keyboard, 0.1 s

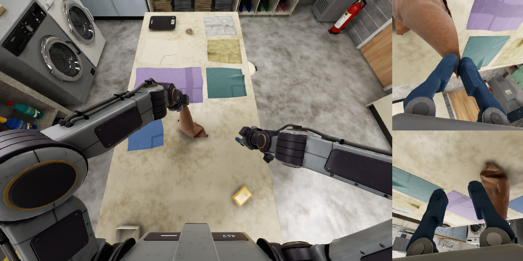R 187 502 172, -11 91 41, -62 26 -74, 26. L -59 459 297, 17 89 42, -1 -42 91, 1. Base. Head 0 69. Camera 1529, 0 93 36, 100 0 0

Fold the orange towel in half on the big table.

R> a2 f3 w1 L> a10 f9 s3 x1
